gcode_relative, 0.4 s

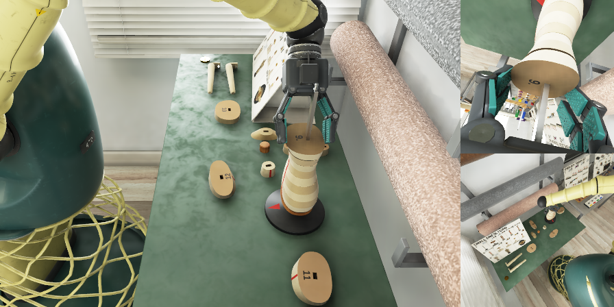R 695 -11 232, 16 -66 -73, 97 23 0, 77. Base. Camera 678 -607 698, -16 73 -66, 98 22 1

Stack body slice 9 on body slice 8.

G91 G1 X0.0 Y0.0 Z0.0 A0.0 B0.0 C0.0 S93.1
